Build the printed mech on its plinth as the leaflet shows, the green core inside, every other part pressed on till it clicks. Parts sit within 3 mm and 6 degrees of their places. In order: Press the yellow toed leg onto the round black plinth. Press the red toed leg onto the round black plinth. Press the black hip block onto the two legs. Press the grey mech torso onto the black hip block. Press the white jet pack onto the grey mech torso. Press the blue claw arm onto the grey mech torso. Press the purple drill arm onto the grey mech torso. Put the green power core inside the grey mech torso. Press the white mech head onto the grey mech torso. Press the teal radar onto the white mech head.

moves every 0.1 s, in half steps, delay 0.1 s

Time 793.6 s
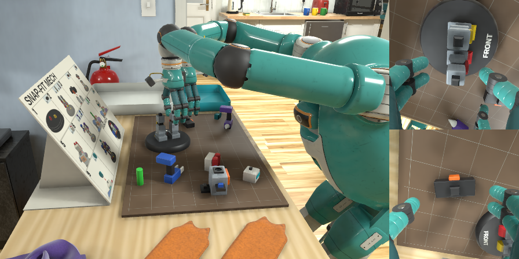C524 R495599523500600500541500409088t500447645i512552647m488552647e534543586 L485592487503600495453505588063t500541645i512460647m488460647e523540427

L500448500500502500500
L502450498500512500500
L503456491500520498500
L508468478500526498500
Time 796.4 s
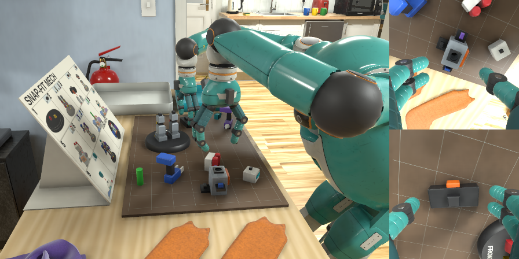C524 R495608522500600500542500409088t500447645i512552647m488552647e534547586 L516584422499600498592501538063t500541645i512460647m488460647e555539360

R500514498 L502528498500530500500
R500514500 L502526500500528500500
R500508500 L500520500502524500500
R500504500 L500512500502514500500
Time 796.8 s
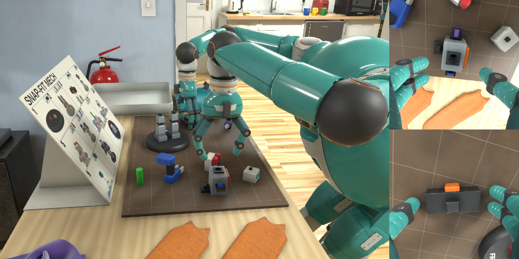C524 R495611522500600500542500409088t500447645i512552647m488552647e533548586 L516590421500600499599500516063t500541645i512460647m488460647e556541359

R500502500
hold
hold
Rt500509500i500495500m500496500
hold
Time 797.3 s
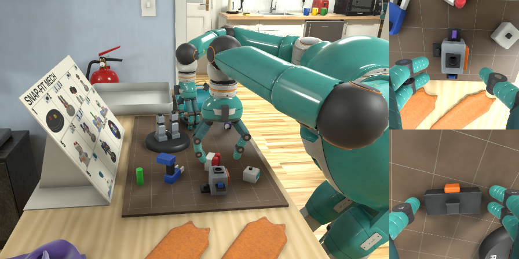C524 R495612522500600500542500409088t500447645i512552647m488552647e533549586 L516591421500600500600500510063t500541645i512460647m488460647e556542358

Rt500507500m500495500
Rt500501500i500495500m500495500
Ri500495500m500495500
Ri500495500m500495500
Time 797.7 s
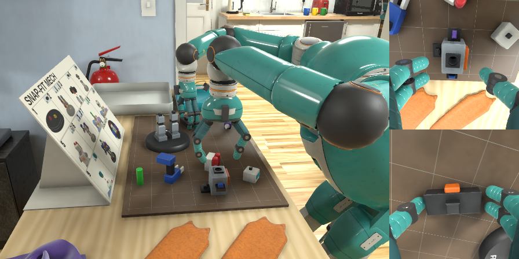C524 R495612522500600500542500409075t500455645i512547647m488547647e533549586 L516591421500600500600500510063t500541645i512460647m488460647e556542358

Rt500501500i500495500m500495500
Rt500503500i500495500m500495500
Rt500505500i500495500m500495500
Rt500505500i500495500m500495500
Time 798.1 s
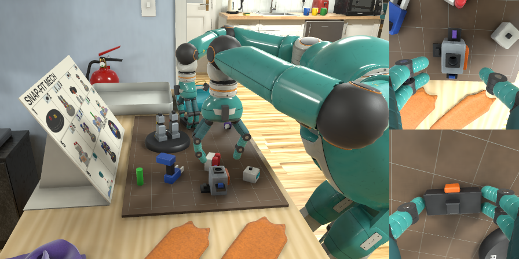C524 R495612522500600500542500409067t500456645i512540647m488540647e533549586 L516591421500600500599500510063t500541645i512460647m488460647e556542358

Rt500500501i500499500m500495500
Rt500512499i500491499m500491499
Rt500525495i500482497m500483497
Rt500536490i500474494m500475494
hold
Rt500535490i500472493m500472493
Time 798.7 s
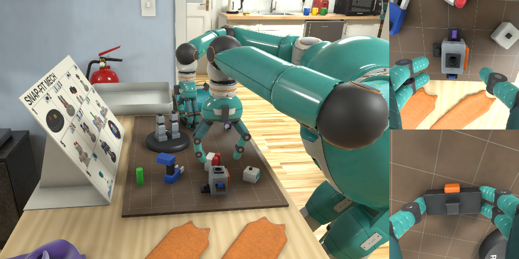C524 R495612522500600500542500409061t500460645i512538647m488538647e533549586 L516591421500600500600500510063t500541645i512460647m488460647e556542358

Rt500534490
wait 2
R500494500
R500488500
R500482500
R500478500500498500500
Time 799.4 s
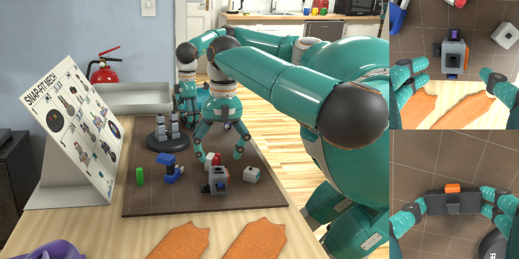C524 R495611522500600500542500409061t500460645i512538646m488538647e534548586 L516591421500600500600500510063t500541645i512460647m488460647e556542358

R500476500500490500500
R500474500500484500500
R499472496500480500500
R499470492500476500500
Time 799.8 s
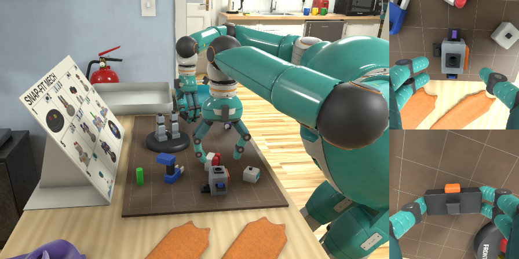C524 R495605522500600500548500412061t500460645i512538646m488538647e534546586 L516591421500600500600500510063t500541645i512460647m488460647e556542358

R496468490500472500500
R496468489500470500500
R495466485500470500500
R495466483502470500500
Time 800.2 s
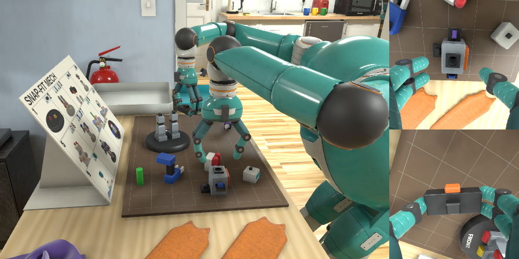C524 R494599520500600500564500423061t500460645i512538646m488538647e533544584 L516591421500600500599500510063t500541645i512460647m488460647e556542358

R493466481500470500500
R493462481500468500500e493478481
R493462481500466500500
R492462479500466500500
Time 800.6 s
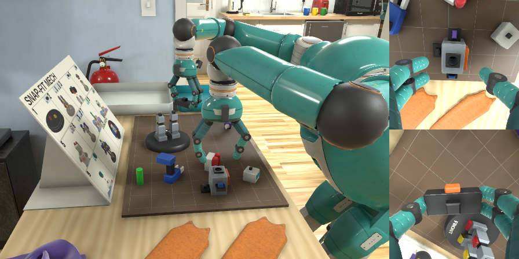C524 R493591516500600500580500440061t500460645i512538646m488538647e531540580 L516591421500600500599500510063t500541645i512460647m488460647e556542358

R490464479500466500500
R490466477500466500500
R491474471500466500500
R490482467500464500500
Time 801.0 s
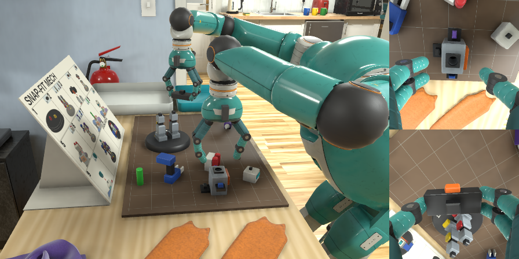C524 R491583512500600500593500463061t500460645i512538646m488538647e529538575 L516591421500600500600500510063t500541645i512460647m488460647e556542358

R486490464500466500500
R483494462500466500500
R485498460500466502500
R487500460500468502500
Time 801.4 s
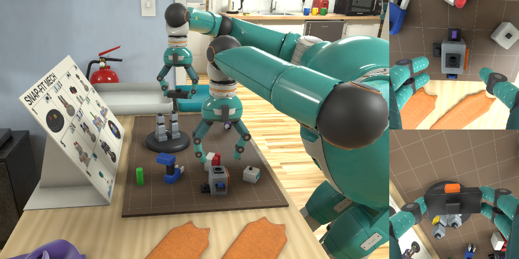C524 R488580504501600500599499489061t500460645i512538646m488538647e526537567 L516591421500600500600500510063t500541645i512460647m488460647e556542358

R485498460500468500500
R485498462500468500500
R486498464498470500500
R488500466498470500500
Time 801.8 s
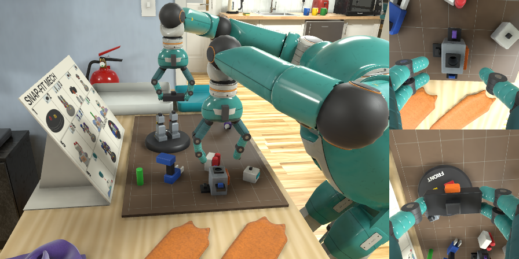C524 R485580496501600501599499513061t500460645i512538646m488538647e523537558 L516591421500600500600500510063t500541645i512460647m488460647e556542358

R489500470500472500500
R489502471500472502500
R492506477500474502500
R495510481500478500500
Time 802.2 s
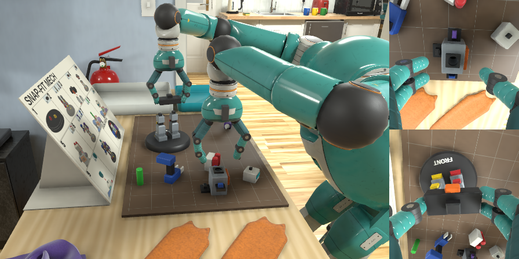C524 R482580489500600500594500534061t500460645i512538646m488538647e521538550 L516591421500600500600500510063t500541645i512460647m488460647e556542358

R496510487500486500500
R496510490500492500500
R497510492
R497508494
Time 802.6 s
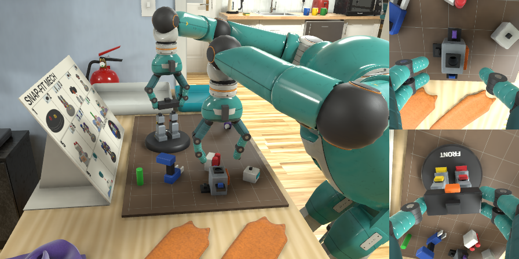C524 R481582485501600500589499546061t500460645i512538646m488538647e521539547 L516591421500600500600500510063t500541645i512460647m488460647e556542358

R500504498
hold
hold
hold
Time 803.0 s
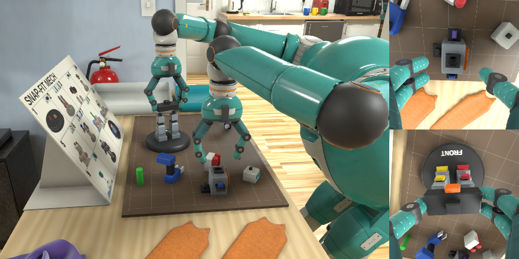C524 R481583485500600500589499546061t500460645i512538646m488538647e521539546 L516591421500600500600500510063t500541645i512460647m488460647e556542358

R498500500
R498502502498498498500
R498506502
R498508502
R500506500
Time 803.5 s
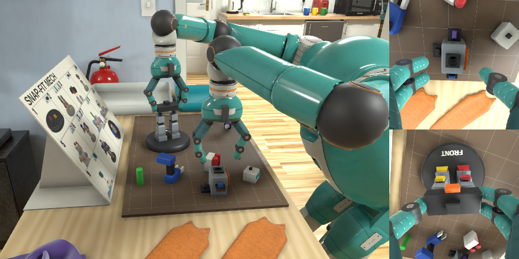C524 R481584485501600499589499546061t500460645i512538646m488538647e521540547 L516591421500600500599500510063t500541645i512460647m488460647e556542358

R500506500
hold
R500504500
R500504500
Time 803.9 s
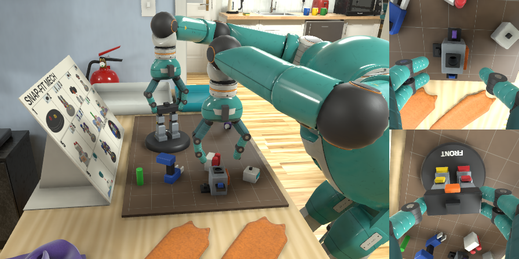C524 R481585485501600499589499546061t500460645i512538646m488538647e520541547 L516591421500600500599500510063t500541645i512460647m488460647e556542358

R500504500
R500504500
R500504500
R500504500
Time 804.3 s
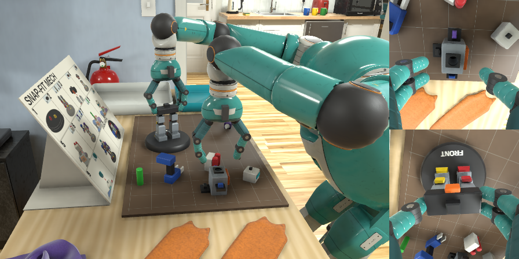C524 R481586485501600499589499546061t500460645i512538646m488538647e520541547 L516591421500600500599500510063t500541645i512460647m488460647e556542358

R500504500
hold
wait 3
R502502500
hold
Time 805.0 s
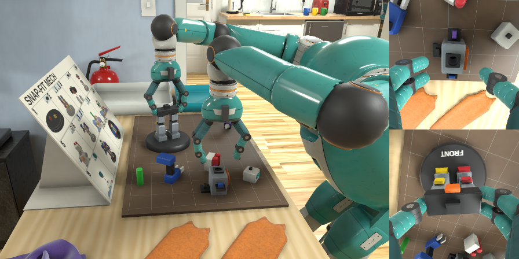C524 R481587485501600499589499546061t500460645i512538646m488538647e520541547 L516591421500600500600500510063t500541645i512460647m488460647e556542358

R500502500
R500502500
R498504500
hold
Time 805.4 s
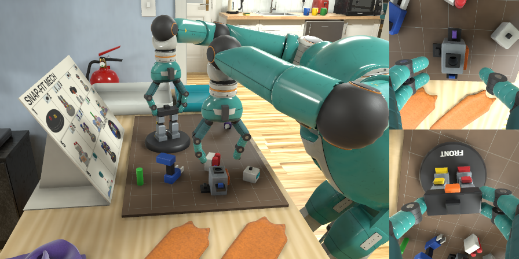C524 R481587485501600499589499546061t500460645i512538646m488538647e520542547 L516591421500600500600500510063t500541645i512460647m488460647e556542358

R500504500
hold
R500506500
hold
R500508500
R500508500
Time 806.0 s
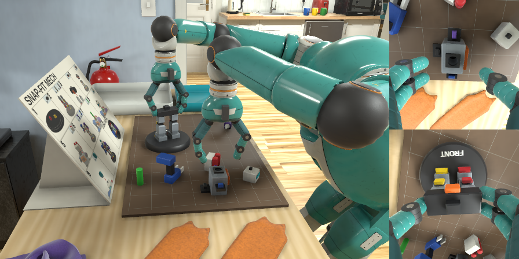C524 R481588485501600499589499546061t500460645i512538646m488538647e520542547 L516591421500600500600500510063t500541645i512460647m488460647e556542358

R500508500
R500510500
hold
hold
hold
R500506500
R500502498
R500500498
R500498500
hold
hold
hold
R500498498
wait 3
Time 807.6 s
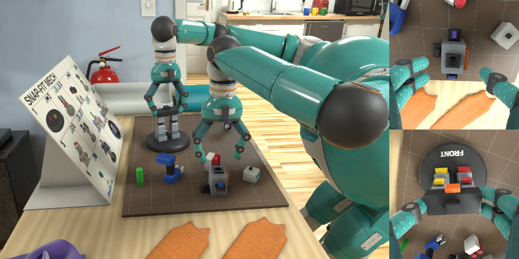C524 R481588485501600499589499546063t500459645i512539646m488539647e520542547 L516591421500600500600500510063t500541645i512460647m488460647e556542358

Rt500518497i500486498m500486498
R500500500t500499500i500499500m500499500
Rt500498500i500501500m500501500
Rt500497500i500502500m500502500
Rt500497500i500503500m500503500
Rt500493500i500508500m500508500
Ri500509500m500509500
Ri500506500m500506500
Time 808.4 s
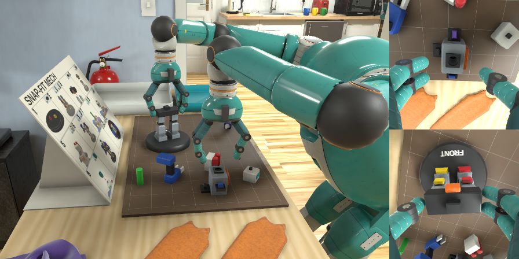C524 R481588485501600499589499546075t500453645i512544647m488545647e520542547 L516591421500600500599500510063t500541645i512460647m488460647e556542358

Ri500503500
R500496500 Lt500498500i500501500m500501500
R500486500 Lt500492499i500506499m500506499
R500476500 Lt500498500i500502500m500502500
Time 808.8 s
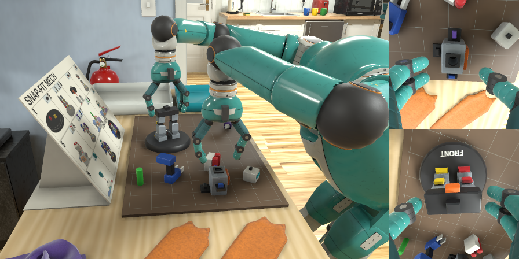C524 R481587485501600499589499546082t500450645i512549647m488548647e520542547 L516591421500600500599500510062t500540645i512461647m488460647e556542358

R500468500 Lt500491499i500508499m500508499
R502466502 Lt500502501i500499501m500500501
R507464505
R514468512500496500500
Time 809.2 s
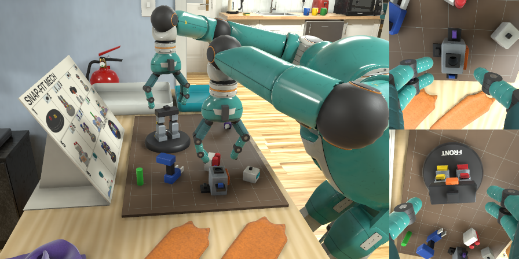C524 R481580485501600499589499546082t500450645i512549647m488548647e521539546 L516591421500600500600500510053t500535645i512465646m488465646e556542358

R526478522500490500500e505484530 Lt500502500i500499500
R536490530500484500500e512476545 Le500500500
R545498535500482500500e514482554
R552502540500482500500e515494560
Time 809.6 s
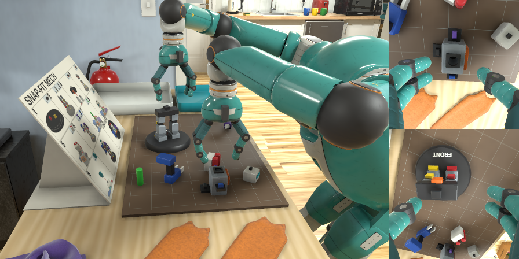C524 R487576490501600500584500554082t500450645i512549647m488548647e523534553 L516591421500600500600500510057t500538646i512463647m488464647e556542358

R556500543500480500500e517498564
R559504545500480498500 L500502500
R557504545500478498500 L500506502
R557506545502478498500 L500510502
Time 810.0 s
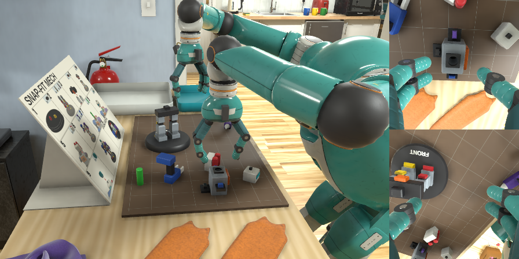C524 R500577499500600499575500566082t500450645i512549647m488548647e526534566 L516591421500600500599500510057t500538646i512463647m488464647e556542358

R557506545502478498500 L500512500
R556506543500478500500 L500514500
R556506543500478500500 L498516500500502500500
R556506543500476498500 L498518502
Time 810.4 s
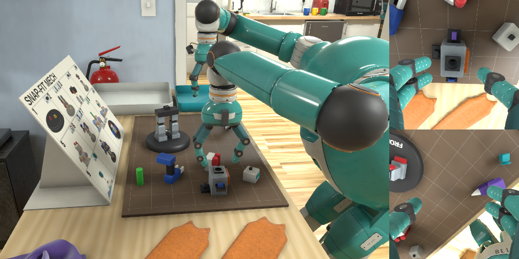C524 R512578509500600500563500578082t500450645i512549647m488548647e531534578 L516594421500600500600500510057t500538646i512463647m488464647e556543358

R556506541500476498500 L500520500
R551506538500478498500 L502522500
R547506534502478500500e531496539 L500522500
R539512528502478500500e526498530 L500520500
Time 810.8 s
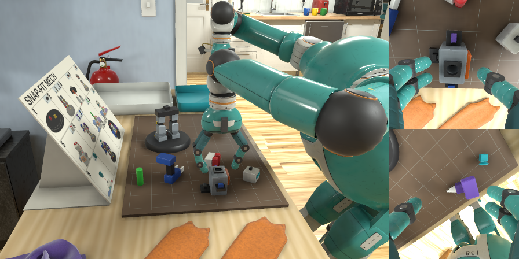C524 R524579518500600499549500587082t500450645i512549647m488548647e538535589 L516599421500600500600500509057t500538646i512463647m488464647e556544358

R528520521500480500500e521506525 L502520498
R517528513500480498500e511514518 L502518498
R508532509500482498500e506514511 L500518500
R503532504500484500500 L498514502
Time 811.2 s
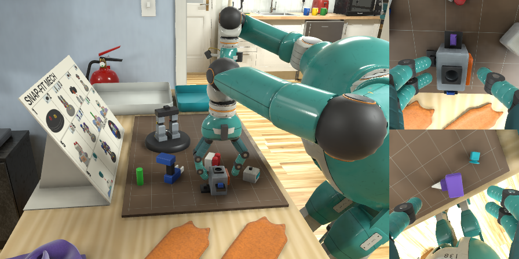C524 R529584522501600500534500594082t500450645i512549647m488548647e543536594 L517603421500600500600500509057t500538646i512463647m488464647e556546358

R502530502500484500500 L500512500
R500522500500486500500 L500508500
hold
hold
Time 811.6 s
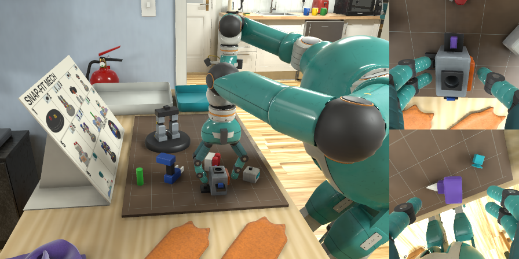C524 R529590522501600500524500597082t500450645i512549647m488548647e543539595 L516605421500600500600500509057t500538646i512463647m488464647e556547358

hold
Lt500495500i500505500m500506500
hold
Lt500495500i500505500
Lt500495500i500505500m500506500
